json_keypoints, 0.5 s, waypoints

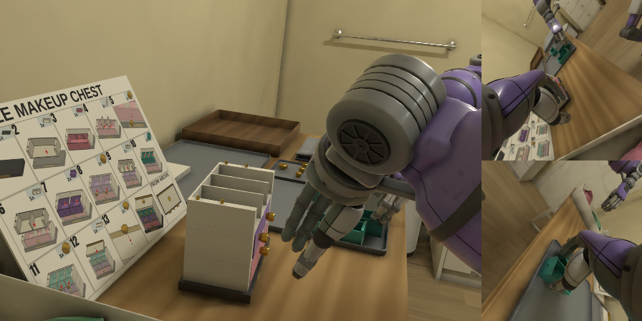R 448 -114 55, 42 -2 -91, 5 100 0, 64, tips 15 8 124, 23 87 125, 6 87 125, -10 40 66. L 541 341 167, 34 -1 -94, 0 100 0, 30, tips 15 -24 125, 21 -69 125, 4 -69 125, -13 -70 122. Base. Camera 499 814 426, 24 -92 -32, -95 -28 9
{"right": {"points": [397.9, -111.7, 164.2, 446.1, -156.0, 55.2, 450.2, -72.3, 55.2], "thumb": [14.8, 8.4, 124.3], "index": [23.4, 87.3, 125.3], "middle": [6.3, 87.1, 125.2], "ring": [-10.1, 40.4, 66.4]}, "left": {"points": [500.1, 342.1, 280.2, 541.3, 366.4, 167.3, 541.1, 316.5, 167.6], "thumb": [15.3, -24.0, 124.6], "index": [21.0, -68.9, 125.1], "middle": [3.6, -68.9, 125.1], "ring": [-12.8, -69.9, 122.0]}, "base": [0.0, 0.0, 0.000]}

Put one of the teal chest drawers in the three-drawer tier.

{"right": {"points": [398.7, -111.4, 140.9, 447.2, -154.5, 32.1, 451.1, -73.2, 32.1], "thumb": [15.3, 8.4, 124.3], "index": [23.4, 84.9, 125.3], "middle": [6.4, 85.7, 125.2], "ring": [-10.1, 40.4, 66.6]}, "left": {"points": [500.0, 342.1, 280.2, 541.2, 366.6, 167.4, 541.0, 316.1, 167.6], "thumb": [15.0, -24.2, 124.7], "middle": [3.6, -69.0, 125.1]}, "base": [0.2, -0.1, 0.000]}
